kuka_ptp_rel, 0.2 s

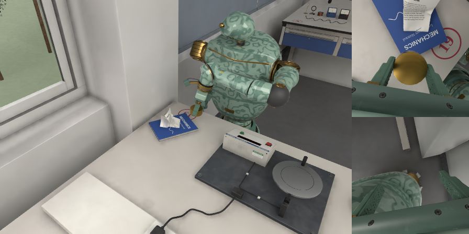R joints -43 -1 -3 117 7 -47 16, 167 -221 501, 32 0 -95, 0 -100 0, 110. L joints 114 14 -86 106 123 -97 53, 458 -48 921, 9 -22 -97, -94 -34 0, 59. Torso joints 183. Camera 1348 473 1625, -66 -47 -59, -58 81 0

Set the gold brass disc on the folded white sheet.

L: PTP_REL {A1 0.26, A2 -9.12, A3 -0.19, A4 -12.29, A5 -0.23, A6 -0.43, A7 -0.07}
L: GRIP(39.9)
